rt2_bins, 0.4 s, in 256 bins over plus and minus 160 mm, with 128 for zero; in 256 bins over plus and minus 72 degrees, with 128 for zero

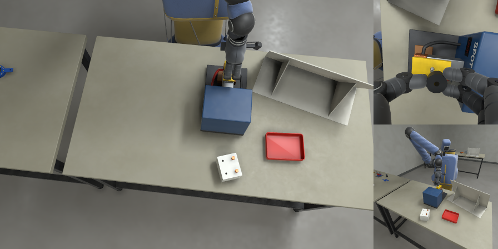R 559 71 191, 1 0 -100, 100 -8 1, 23, tips 0 -24 158, 15 21 160, -15 21 160. Base. Camera 1124 -106 1192, -32 0 -95, 3 100 -1

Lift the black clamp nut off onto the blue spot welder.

0 169 112 131 128 129 75 242 128 128 128 128 128 128 128 128 128 128 128 128
